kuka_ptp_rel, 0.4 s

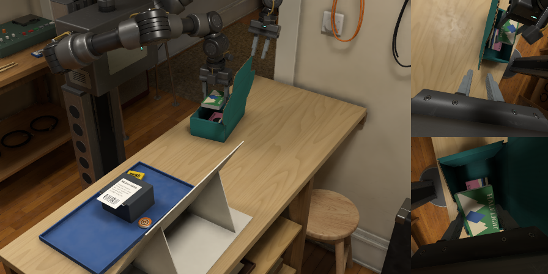R joints 114 -12 -108 80 -72 28 81, 489 73 974, 0 -1 -100, 98 21 0, 70. L joints 132 38 -127 92 -61 46 -109, 548 275 1087, -3 -35 -93, -98 -19 10, 30. Torso joints 676. Base. Camera 1380 -1245 1879, -48 67 -56, 82 57 -1

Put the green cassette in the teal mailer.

R: PTP_REL {A1 -5.29, A2 -2.48, A3 -3.59, A4 -1.54, A5 3.45, A6 -4.23, A7 1.94}
R: GRIP(66.7)
L: PTP_REL {A1 0.29, A2 0.07, A3 -0.02, A4 0.01, A5 -0.17, A6 0.20, A7 -0.08}
SET_torso({t1 -2.0})
